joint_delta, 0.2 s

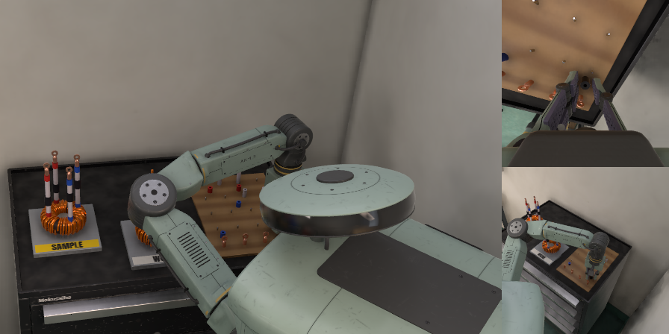R joints 4 111 74 107 -115 -98 -96, 430 -390 28, 0 0 -100, -34 -94 0, 24. Torso joints 618. Base. Camera -288 1022 1244, 41 -72 -56, -83 -56 10

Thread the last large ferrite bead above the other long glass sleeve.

R500500500500500500500476 B500500500
